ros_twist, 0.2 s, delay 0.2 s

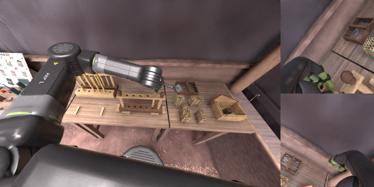R 412 -395 630, 0 0 -100, 100 0 0, 96, tips 15 -12 123, 21 106 124, 4 106 125, -13 107 122, -28 104 102. L 423 -20 251, 5 3 -100, -96 28 -4, 1, tips 18 -46 123, 22 -60 123, 3 -63 123, -13 -79 122, -28 -81 109. Base. Head 10 52. Camera 66 11 671, 60 11 -79, 17 -98 0

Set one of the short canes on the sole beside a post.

right_twist: {linear: {x: 0.000, y: 0.000, z: 0.000}, angular: {x: 0.00, y: 0.00, z: 0.00}}
right_gripper: {position: 0.096}
right_thumb: {thumb_x: 0.000, thumb_y: 0.000, thumb_z: 0.000}
right_index: {index_x: 0.000, index_y: 0.000, index_z: 0.000}
right_middle: {middle_x: 0.000, middle_y: 0.000, middle_z: 0.000}
right_ring: {ring_x: 0.000, ring_y: 0.000, ring_z: 0.000}
right_little: {little_x: 0.000, little_y: 0.000, little_z: 0.000}
left_twist: {linear: {x: -0.002, y: -0.002, z: -0.074}, angular: {x: 0.00, y: 0.00, z: 0.00}}
left_gripper: {position: 0.000}
left_thumb: {thumb_x: 0.000, thumb_y: 0.000, thumb_z: 0.000}
left_index: {index_x: 0.000, index_y: 0.000, index_z: 0.000}
left_middle: {middle_x: 0.000, middle_y: 0.000, middle_z: 0.000}
left_ring: {ring_x: 0.000, ring_y: 0.000, ring_z: 0.000}
left_little: {little_x: 0.000, little_y: 0.000, little_z: 0.000}
cmd_vel: {linear: {x: 0.000, y: 0.000}, angular: {z: 0.00}}
head: {pan: 0.00, tilt: 0.00}
